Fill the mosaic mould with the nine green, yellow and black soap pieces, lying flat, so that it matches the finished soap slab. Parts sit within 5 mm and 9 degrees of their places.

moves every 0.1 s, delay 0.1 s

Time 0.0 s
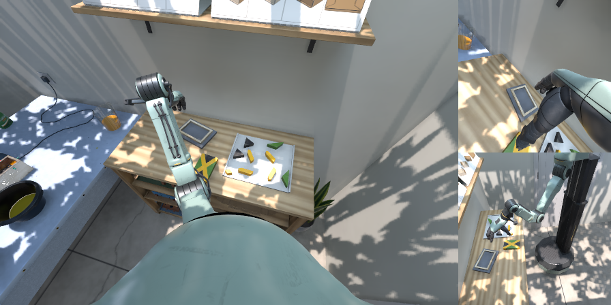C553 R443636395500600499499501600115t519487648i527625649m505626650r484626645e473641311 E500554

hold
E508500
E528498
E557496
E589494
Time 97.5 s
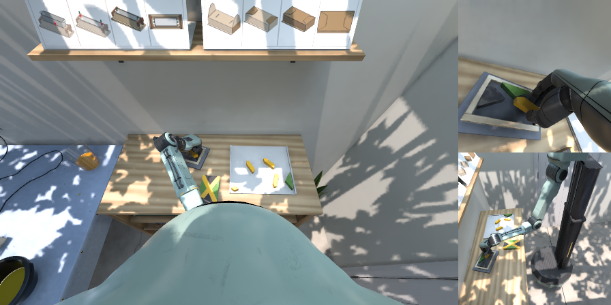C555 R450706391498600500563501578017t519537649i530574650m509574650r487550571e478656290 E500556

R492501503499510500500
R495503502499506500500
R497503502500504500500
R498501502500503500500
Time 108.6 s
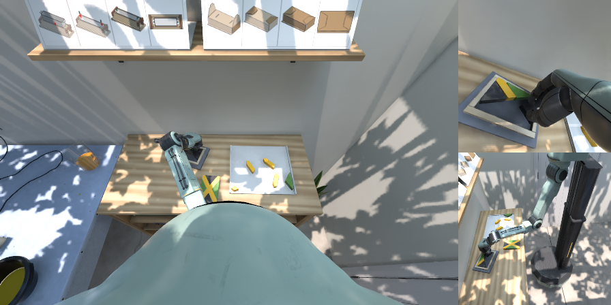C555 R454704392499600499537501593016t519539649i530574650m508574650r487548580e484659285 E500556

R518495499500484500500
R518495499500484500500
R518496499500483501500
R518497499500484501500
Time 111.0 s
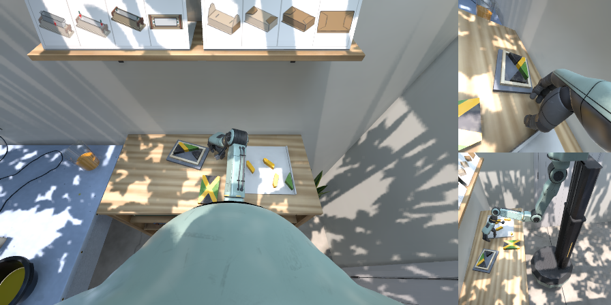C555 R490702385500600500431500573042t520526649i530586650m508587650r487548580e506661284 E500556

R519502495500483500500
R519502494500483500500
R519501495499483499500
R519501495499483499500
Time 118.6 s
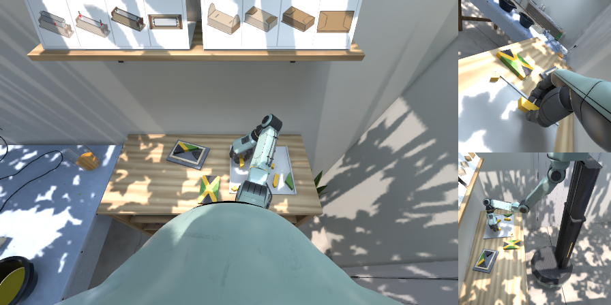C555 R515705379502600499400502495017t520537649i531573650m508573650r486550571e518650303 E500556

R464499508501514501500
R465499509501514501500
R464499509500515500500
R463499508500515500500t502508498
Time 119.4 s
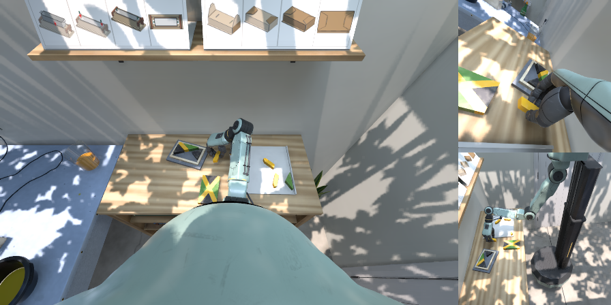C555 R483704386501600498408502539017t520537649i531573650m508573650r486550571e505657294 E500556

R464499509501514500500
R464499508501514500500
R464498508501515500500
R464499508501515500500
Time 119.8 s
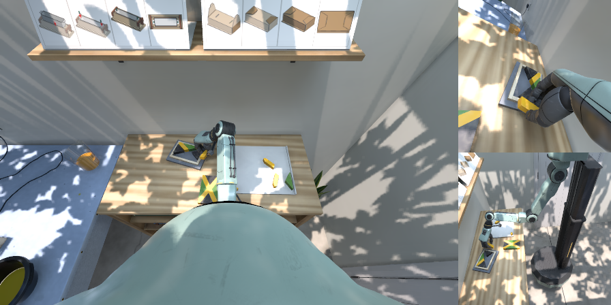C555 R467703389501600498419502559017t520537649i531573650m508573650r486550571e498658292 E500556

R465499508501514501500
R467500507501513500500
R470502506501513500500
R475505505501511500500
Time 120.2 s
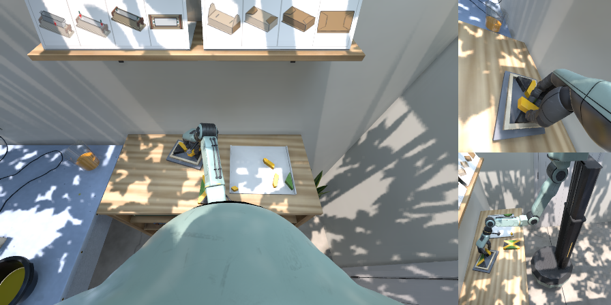C555 R451703393501600498434502575017t520537649i531573650m508573650r486550571e492658291 E500556

R479506504501509500500
R482505504501508500500
R486505503500507500500
R490504502500505500500
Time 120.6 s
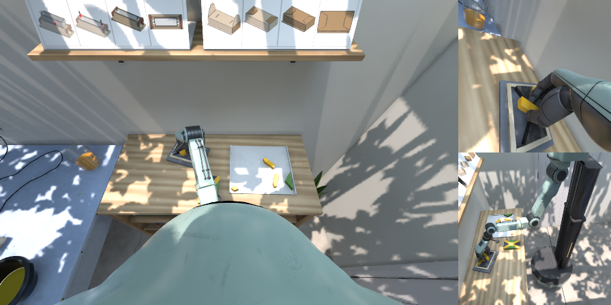C555 R442706395500600498445502583017t520537649i531573650m508573650r486550571e488657291 E500556

R492502502501503500500
R496501500
hold
hold
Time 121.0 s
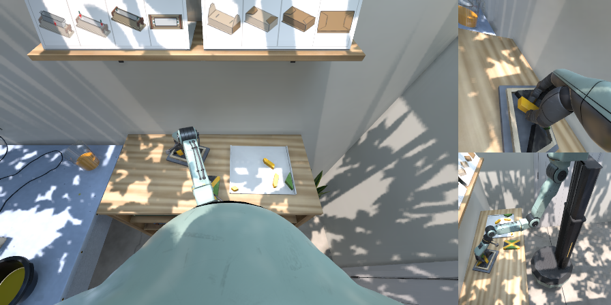C555 R440707395500600499448501586017t520537649i531573650m508573650r486550571e487657291 E500556

R500500500
hold
R500501500
R501503501
R501505501
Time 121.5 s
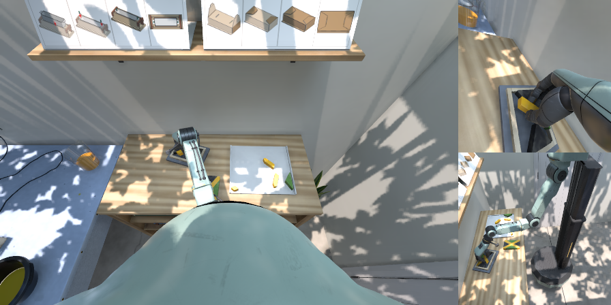C555 R440707395500600499448501586017t520537649i531573650m508573650r486550571e487657291 E500556

R501505501
R501505501
R502505501
R503503501500501500500
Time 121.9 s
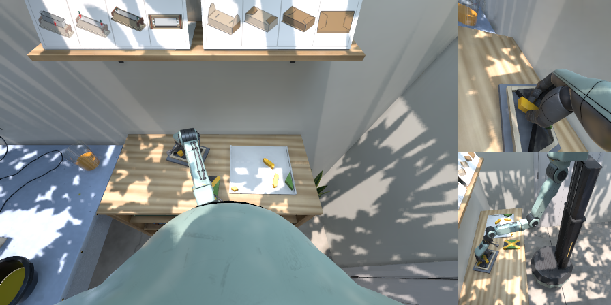C555 R440709396500600499448501586017t520537649i531573650m508573650r486550571e487657292 E500556

R503500501500502500500
R504500501500503500500
R504500501500503500500
R503500502500503500500t500508498m500497499
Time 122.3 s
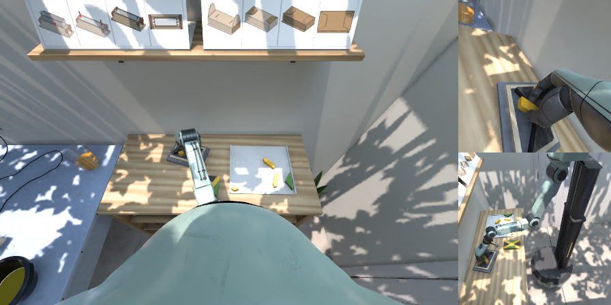C555 R442710396500600499451501587017t521537649i531573650m508573650r486550571e487657291 E500556

R503499502500503500500
R503499501500503500500
R503500501500504500500
R502500502500505500500
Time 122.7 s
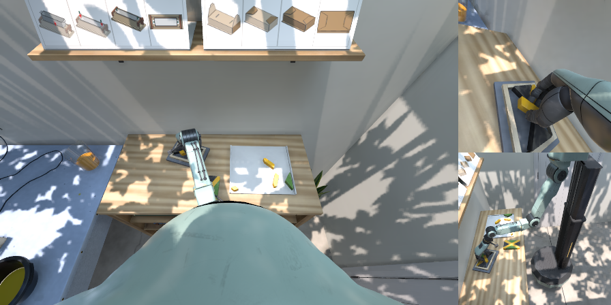C555 R443710397500600498455501590017t520537649i531573650m508573650r486550571e487657291 E500556

R502500502500505500500
R502500502500505500500
R502500501500504500500
R503500501501504500500
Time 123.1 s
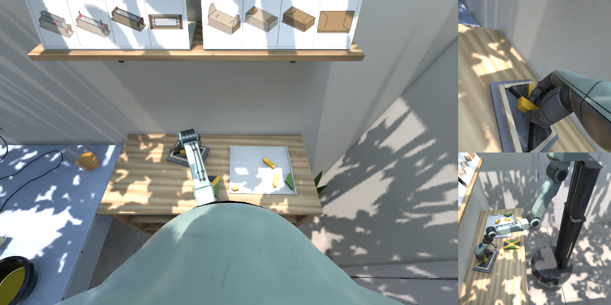C555 R444710397500600498462501593017t520537649i531573650m508573650r486550571e487657291 E500556

R503500501501504500500
R503500502500504500500
R504499502500504499500
R504499502500503499500
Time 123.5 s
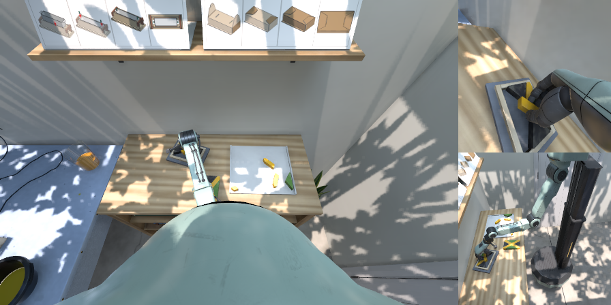C555 R445710398500600499468501595017t520537649i531573650m508573650r486550571e487658290 E500556

R503500501500502500500
R502500501500502500500
hold
hold
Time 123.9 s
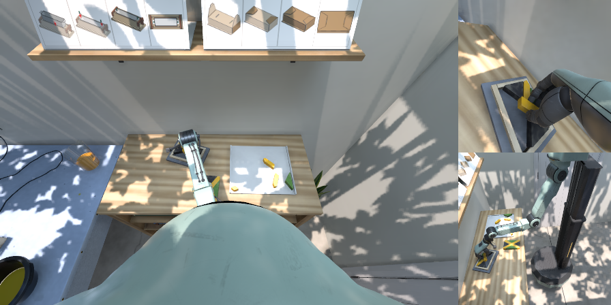C555 R446710398500600499472501596017t520537649i531573650m508573650r486550571e487658290 E500556

R500500500
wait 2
R501500500500501500500
R503500501
R504500502500502500500
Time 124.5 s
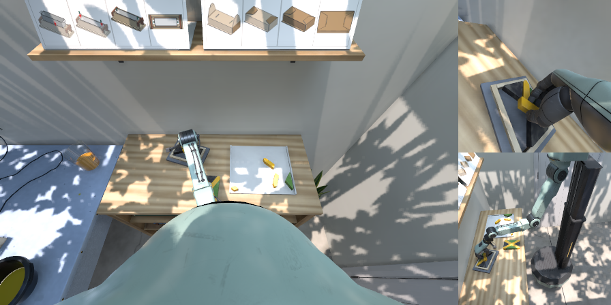C555 R446710398500600499472501596017t520537649i531573650m508573650r486550571e487658290 E500556

R505499502
R505499502500502500500
R505500501500502500500
R505500501
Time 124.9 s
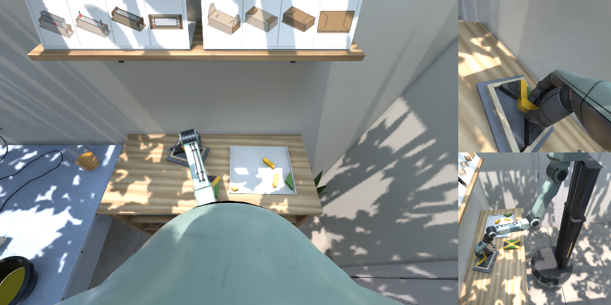C555 R448710399500600499475501597017t520537649i531573650m508573650r486550571e487658290 E500556

R506500501
R506500501
R505500501
R505499501
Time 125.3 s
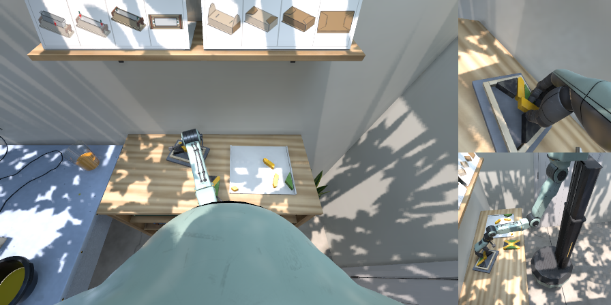C555 R451710400500600499476501597017t520537649i531573650m508573650r486550571e488658290 E500556

R505499501
R505500501
R505500501
R505500501
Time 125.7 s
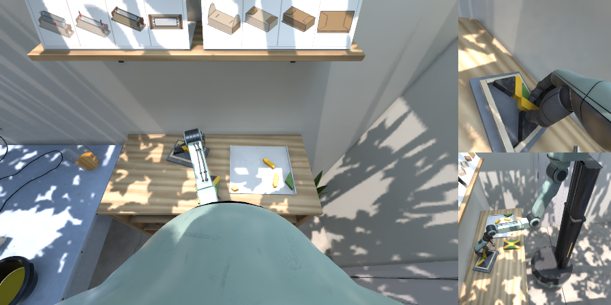C555 R453710400500600499476501597017t520537649i531573650m508573650r486550571e489658290 E500556

R504500501
R503500500
R502499500
hold
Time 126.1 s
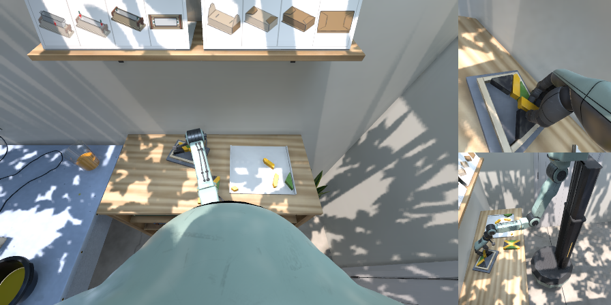C555 R455710400500600499476501597017t520537649i531573650m508573650r486550571e490658290 E500556

hold
R500500500
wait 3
R500500499
hold
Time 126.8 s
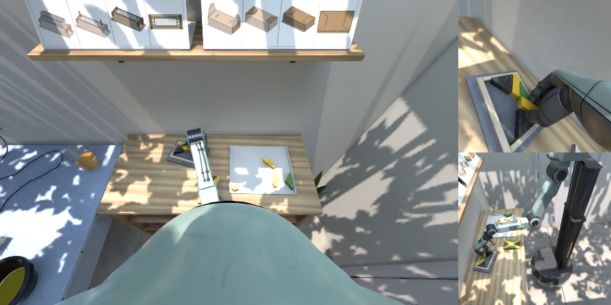C555 R455710400500600499476501597017t520537649i531573650m508573650r486550571e490658290 E500556

R501500499
hold
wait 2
R500500501
hold
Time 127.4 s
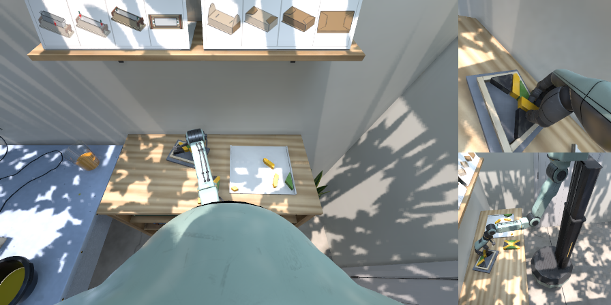C555 R455710400500600499476501597017t520537649i531573650m508573650r486550571e490658290 E500556

hold
hold
Rt500504499i500498499m500498499
Rt500499500i500499500m500499500
Ri500501500m500501500
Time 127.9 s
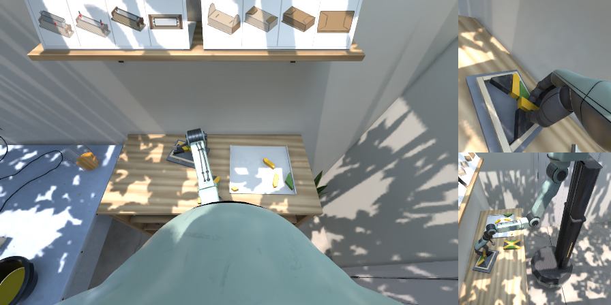C555 R455710400500600499476501597018t520536649i531573650m508573650r486550571e490658290 E500556

hold
Rt500499500i500502500m500502500
hold
Rt500495500i500505500m500505500
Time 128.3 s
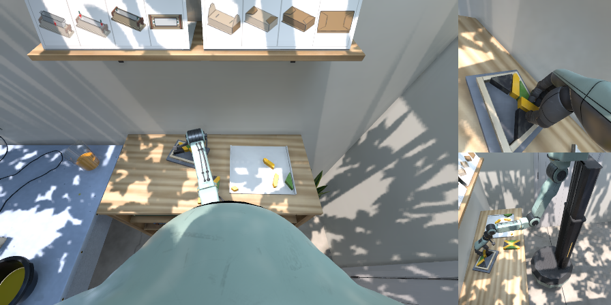C555 R455710400500600499476501597021t520535649i531575650m509575651r486550571e490658290 E500556

Rt500493500i500508500m500507500r500499504
Rt500495499m500506499r500499506
Rt500498499r500499506
Ri500501500r501499505
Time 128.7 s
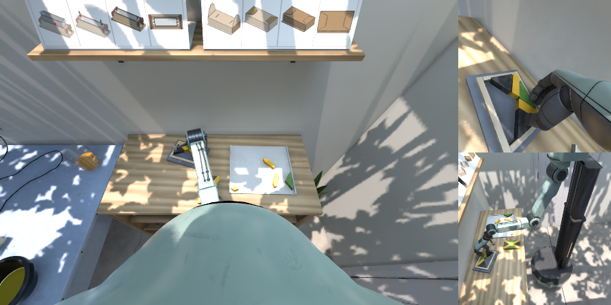C555 R455710400500600499476501597034t520529649i531583650m509582650r486549576e490658290 E500556

Rt500501500
hold
Rr500500501
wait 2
R500496500500501500500t499497500i500503499m500503500
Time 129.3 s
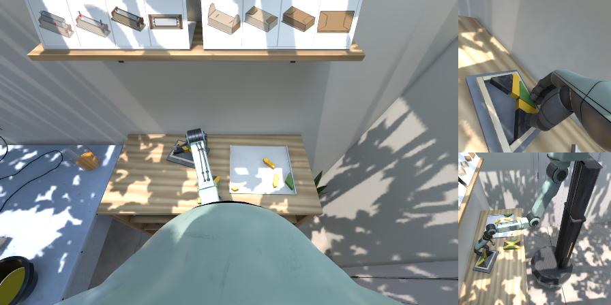C555 R455710400500600499476501597033t520530649i531583650m509582650r487548579e490658290 E500556

R500492499t499496500i500504499m500505500
R503490496500501500500
R508490492500502500500
R517492483500503500500t500499500
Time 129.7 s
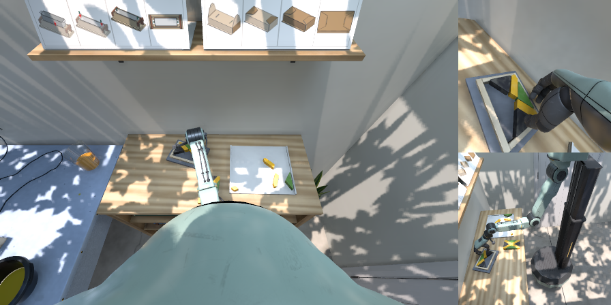C555 R457706399500600499478501598041t519526649i531587649m509587650r487548579e490659288 E500556

R526496473499505500500
R531498469499506500500
R531499468500506500500
R531500469500506500500
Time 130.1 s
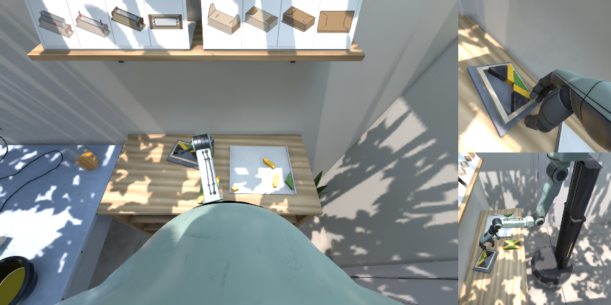C555 R469704386499600499486501599042t519526649i531587649m509587650r487548579e496664275 E500556

R531499469499506500500
R532499469499506499500
R531499469499506499500
R531499469499506500500
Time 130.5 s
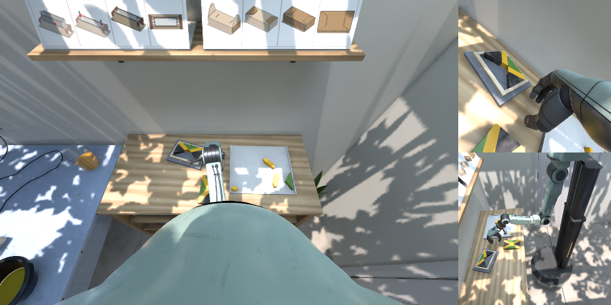C555 R482704372499600499495501600042t519526649i531587649m509587650r487548579e500667260 E500556

R531499469499506500500
R530499469499506499500
R529499469499506499500
R528500470500506499500
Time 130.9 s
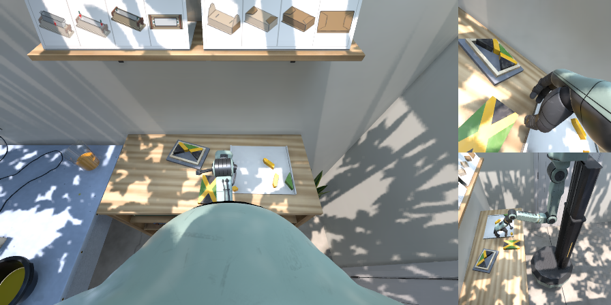C555 R495703359499600499504501600042t519526649i531587649m509587650r487548579e502668246 E500556

R525502472500506499500
R521506476499505500500
R517510479499504500500
R514511482499503499500
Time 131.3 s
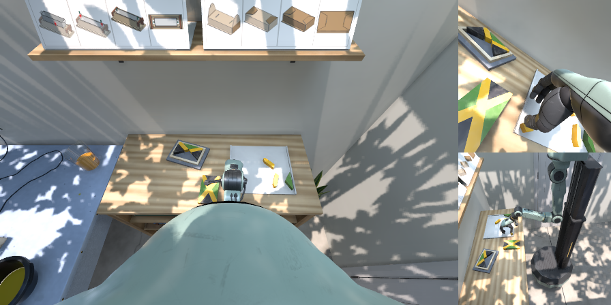C555 R505705348499600499512501599042t519526649i531587649m509587650r487548579e501667234 E500556

R512509485500503499500
R510506489
R506504492500501500500
R503502496
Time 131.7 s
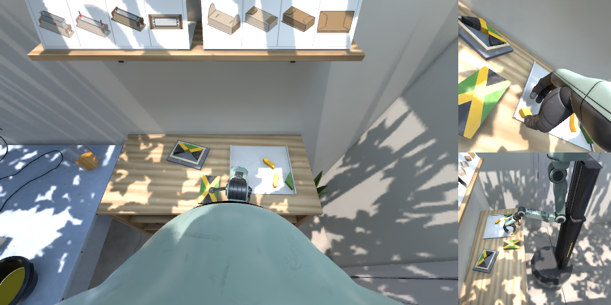C555 R509708343499600499515501599042t519526649i531587649m509587650r487548579e499666229 E500556

hold
hold
hold
R500502500
R500508500e500505500
